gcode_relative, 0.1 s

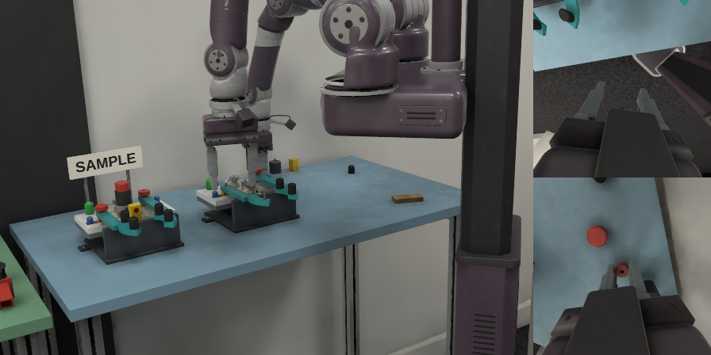R 463 -386 28, 1 -1 -100, 58 -81 1, 24. L 300 180 180, 1 0 -100, -87 -50 -1, 60. Base. Camera -185 1296 527, 34 -90 -27, -94 -34 -5

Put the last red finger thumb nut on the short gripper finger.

T1 G91 G1 X-1.2 Y11.5 Z15.2 A0.0 B-0.1 C5.2 S0.0
